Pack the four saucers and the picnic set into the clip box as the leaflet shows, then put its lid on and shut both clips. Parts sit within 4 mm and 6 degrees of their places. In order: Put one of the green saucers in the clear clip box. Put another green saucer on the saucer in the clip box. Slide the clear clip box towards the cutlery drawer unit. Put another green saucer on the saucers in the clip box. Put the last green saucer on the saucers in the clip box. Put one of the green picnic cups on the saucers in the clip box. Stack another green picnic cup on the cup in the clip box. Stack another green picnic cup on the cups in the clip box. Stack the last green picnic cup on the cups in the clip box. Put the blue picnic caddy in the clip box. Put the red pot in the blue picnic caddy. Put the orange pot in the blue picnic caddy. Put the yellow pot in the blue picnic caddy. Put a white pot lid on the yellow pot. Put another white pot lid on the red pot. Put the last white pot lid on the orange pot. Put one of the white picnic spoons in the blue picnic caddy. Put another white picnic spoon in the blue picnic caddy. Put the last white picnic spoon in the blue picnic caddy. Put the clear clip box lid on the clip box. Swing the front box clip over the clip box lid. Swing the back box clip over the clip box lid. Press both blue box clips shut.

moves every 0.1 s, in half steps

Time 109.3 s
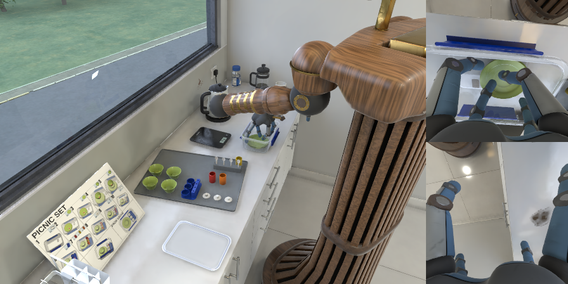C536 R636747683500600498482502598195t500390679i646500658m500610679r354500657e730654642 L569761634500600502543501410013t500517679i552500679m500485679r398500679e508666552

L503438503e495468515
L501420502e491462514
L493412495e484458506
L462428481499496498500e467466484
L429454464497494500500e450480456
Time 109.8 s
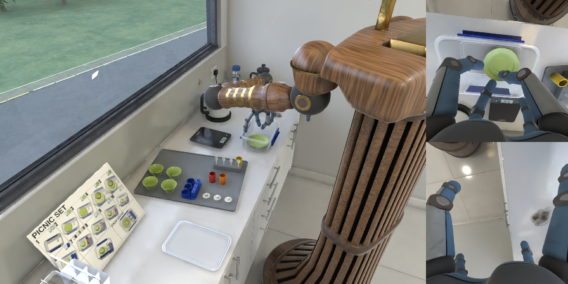C536 R636747683499600498482502598195t500390679i646500658m500610679r354500657e730654642 L564742633500600502545502410013t500517679i552500679m500485679r398500679e502656551

L407480454498494501500e446492441
L402498453499494498500e448496434
L401508451499494498500e452498433
L401508451498494501500e456498432
L402506453498492501500e460498434
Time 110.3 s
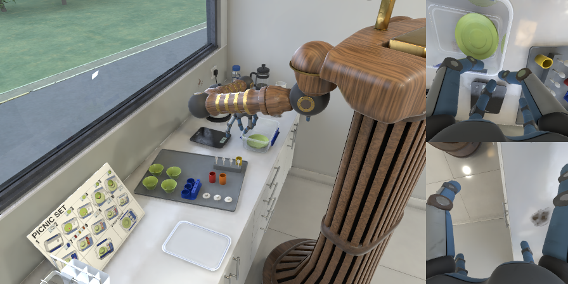C536 R636747683500600498482502598195t500390679i646500658m500610679r354500657e730654642 L538742620500600501549501413013t500517679i552500679m500485679r398500679e487654532

L405506453500492500500e465500433
L404506451500494500500e469496437
L402506453498494501500e471494437
L402506453498494501500e476494439
L402506453499492498500e478496439
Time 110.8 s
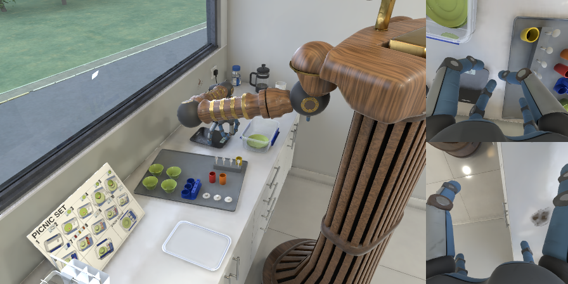C536 R636747683499600498482502598195t500390679i646500658m500610679r354500657e730654642 L511744608500600501555501416013t500517679i552500679m500485679r398500679e478653512

L402506453500492500500e481494442
L402508453498494501500e485496447
L404506454498494501500e488496450
L401506454500492500500e489496451
L402506453500492500500e492496454
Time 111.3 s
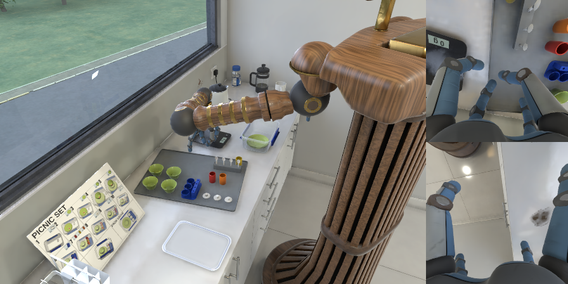C536 R636747683499600498482502598195t500390679i646500658m500610679r354500657e730654642 L484746596500600500560500420013t500517679i552500679m500485679r398500679e473652495

L404506451500494500500e493494458
L405506453500494500500e495496464
L405506453500494503500e496498469
L402506453500494503500e497498473
L402506453500492500500e499498477
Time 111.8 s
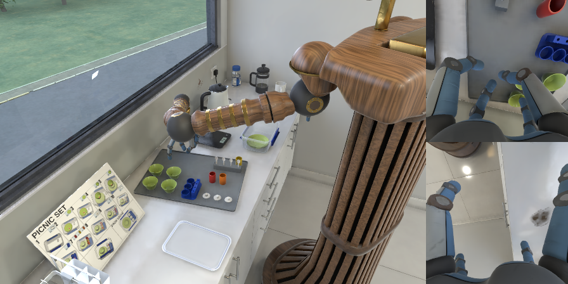C536 R636747683500600498482502598195t500390679i646500658m500610679r354500657e730654642 L458748583500600500565500424013t500517679i552500679m500485679r398500679e472650483

L402506453500492500500e500500482
L405508453500494503500e499502487
L405508453500494503500e499500496
L407506454498492501500
L415504458
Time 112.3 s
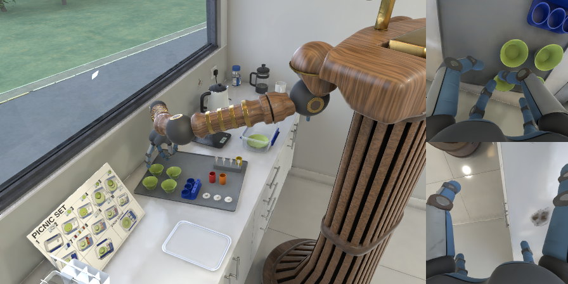C536 R636747683500600498482502598195t500390679i646500658m500610679r354500657e730654642 L432751571501600499570499428013t500517679i552500679m500485679r398500679e471650479

L427504463501494502500
L446502472e499498508
L469500482500498503500e499496511
L488498492
L497498497
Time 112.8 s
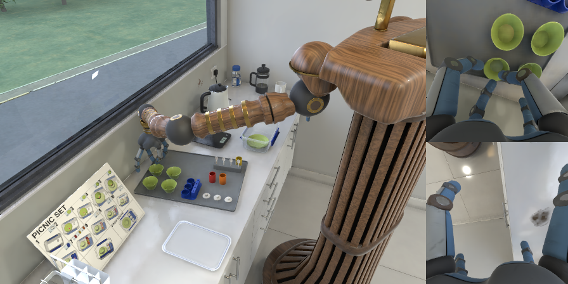C536 R636747683500600498482502598195t500390679i646500658m500610679r354500657e730654642 L421752566500600500571500430013t500517679i552500679m500485679r398500679e471650479

hold
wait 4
L504498499
hold
hold
hold
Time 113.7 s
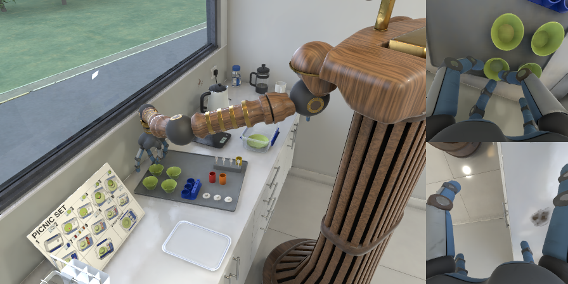C536 R636747683500600498482502598195t500390679i646500658m500610679r354500657e730654642 L421752566500600500571500430013t500517679i552500679m500485679r398500679e471650479

Lt500519499i491500500m500472500r560500500
Lt500527500i496500500m500472499r554500500
Lt500529500i503500500m500467500r537500498
Lt500525500i511500500m500474500r503500497
Lt500515500
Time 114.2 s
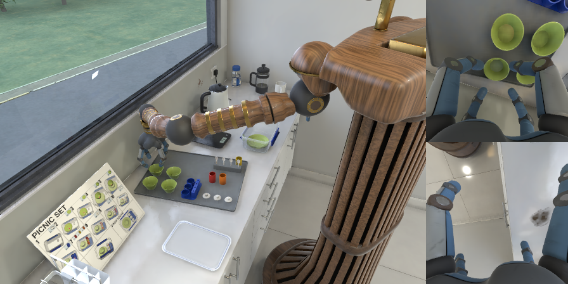C536 R636747683500600498482502598195t500390679i646500658m500610679r354500657e730654642 L421752566500600500571500430086t500553679i554500679m500448679r445500679e471650479

Lm500491500
Li502500500
hold
L502500499
L502504499
L502506499
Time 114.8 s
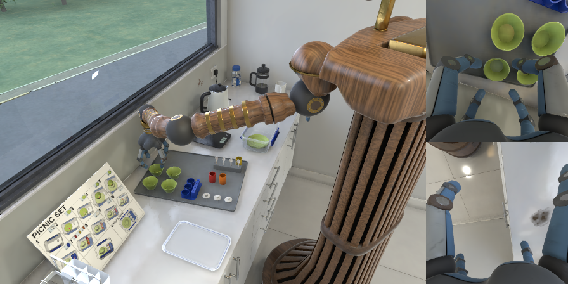C536 R636747683500600498482502598195t500390679i646500658m500610679r354500657e730654642 L421752566500600500571500430095t500557679i558500679m500443679r443500679e471651479

L502506499
L502506499
L502508499
L503514500
L504522499
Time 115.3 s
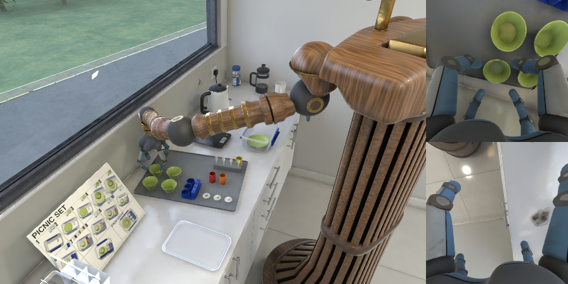C536 R636747683500600498482502598195t500390679i646500658m500610679r354500657e730654642 L421756566500600500571500430095t500557679i558500679m500443679r443500679e472652480

L504530499
L502536499
L500534500
L502528499e506512519
L503516497
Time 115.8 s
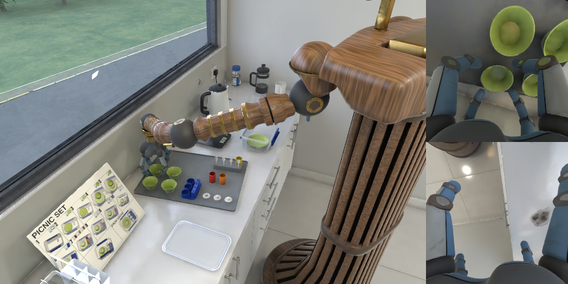C536 R636747683500600498482502598195t500390679i646500658m500610679r354500657e730654642 L421765566500600500571500430095t500557679i558500679m500443679r443500679e474657483

hold
hold
hold
Lt500495500i495500500m500506500r505500500
Lt500489500i489500500m500511500r511500500
Lt500498499i496500499m500504499r504500499
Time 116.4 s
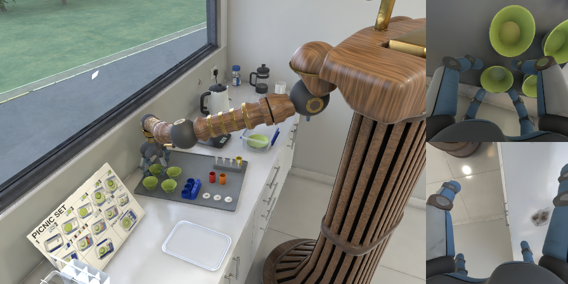C536 R636747683500600498482502598195t500390679i646500658m500610679r354500657e730654642 L421765566500600500571500430085t500552679i553500679m500447679r447500679e474657483

Lt500494499i491500498m500509498r509500498
L502498499t500497500i497500500m500503500r503500500
Lt500497501i497500501m500503501
Lt500502501i502500501m500499501r498500501
Lt500498499i496500499m500505499r504500499
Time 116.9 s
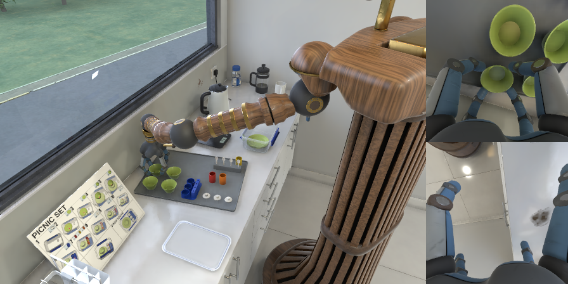C536 R636747683500600498482502598195t500390679i646500658m500610679r354500657e730654642 L421765566500600500571500430076t500548679i548500679m500452679r452500678e474657483

Lt500493498i490500497m500511497r510500497
Lt500489497i485500496m500516495r515500496
Li486500496
hold
Lm500513496
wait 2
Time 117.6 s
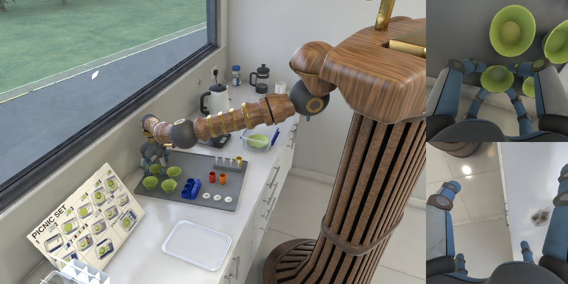C536 R636747683500600498482502598195t500390679i646500658m500610679r354500657e730654642 L421765566500600500571500430071t500546678i545500678m500455678r454500678e474657483

L502480499
L502458499
L504440499
L510430499e488464492
L524418509502502499500e486456491
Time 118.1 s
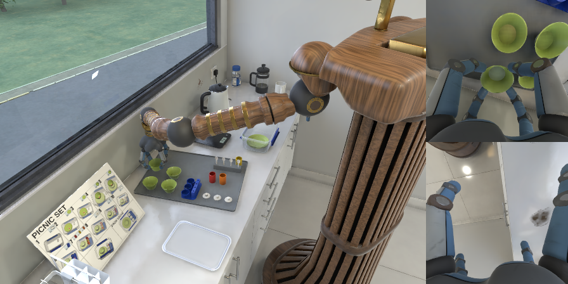C536 R636747682500600498482502598195t500390679i646500658m500610679r354500657e730654642 L422754566499600500571500430071t500546678i545500678m500455678r454500678e472651479

L543414518500504497500e489460494
L565424528499506498500e492466499
L581442535500506500500e492472507
L591462540499508498500
L595476542500508497500
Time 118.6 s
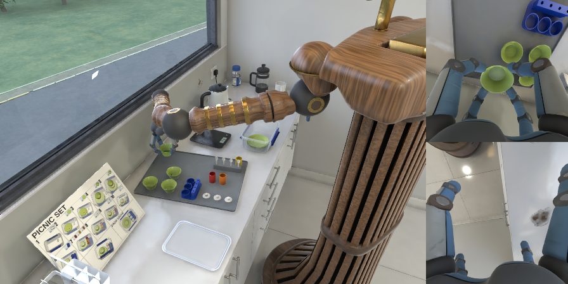C536 R636747683500600498482502598195t500390679i646500658m500610679r354500657e730654642 L440736574499600500568501426071t500546678i545500678m500455678r454500678e469642476

L599488543500508497500e501504528
L599492543500508497500e501500534
L598496542500510500500e502504541
L598500542500510500500e503508543
L601500542500508497500e504508547
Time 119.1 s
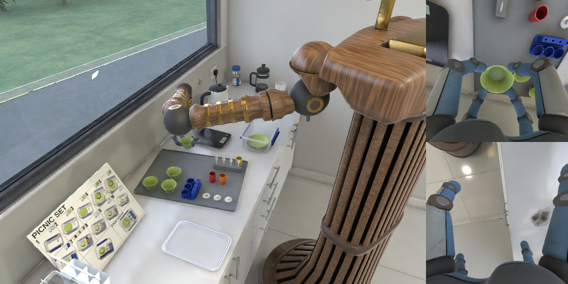C536 R636747683500600498482502598195t500390679i646500658m500610679r354500657e730654642 L466735587499600500561501421071t500546678i545500678m500455678r454500678e470643484

L601498542500508497500e507510553
L598498542502510499500e508510554
L598500542500510500500e510512560
L598498542500508500500e513512563
L599498543500508497500e516512566
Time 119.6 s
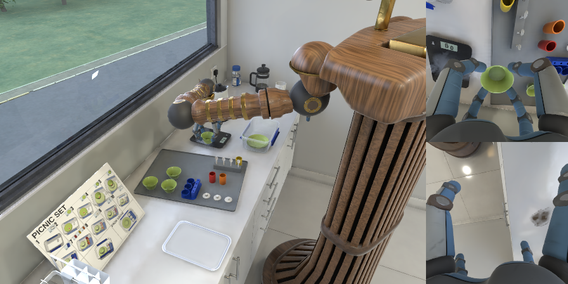C536 R636747683500600498482502598195t500390679i646500658m500610679r354500657e730654642 L493735599499600500555500416071t500546678i545500678m500455678r454500678e472645498

L596498543500508497500e518512569
L598498542502510499500e521510572
L598498542502510499500e524510572
L597500540500508500500e528510574
L597500540500508500500e532510576
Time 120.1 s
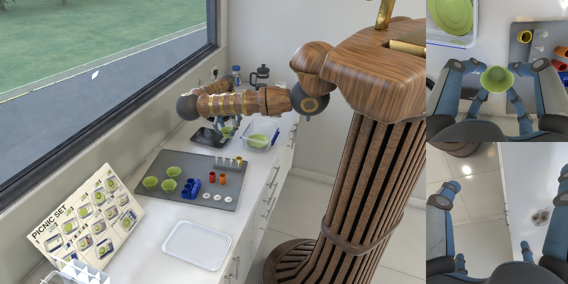C536 R636747683500600498482502598195t500390679i646500658m500610679r354500657e730654642 L520735611500600500548500412071t500546678i545500678m500455678r454500678e477647517

L597498540502510499500e536508577
L597500540502510499500
L595500539502508499500
L597502540502508499500e549510577
L594502540502508499500e552506577
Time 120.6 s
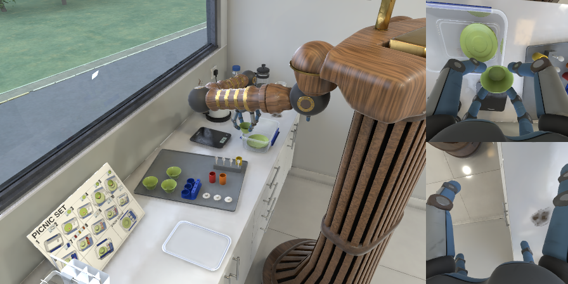C536 R636747683500600498482502598195t500390679i646500658m500610679r354500657e730654642 L546735623501600500540500409071t500546678i545500678m500455678r454500678e488649537

L586504537503508500500e551510567
L576506529503506500500e547510557
L551506519502504499500
L529504509502504499500
L513500502
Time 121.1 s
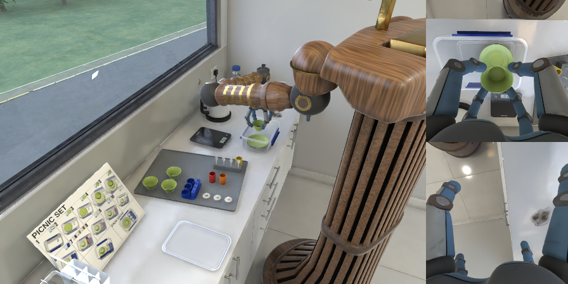C536 R636747683500600498482502598195t500390679i646500658m500610679r354500657e730654642 L564737631500600500535500407071t500546678i545500678m500455678r455500678e498651549

hold
L499498498
hold
hold
hold
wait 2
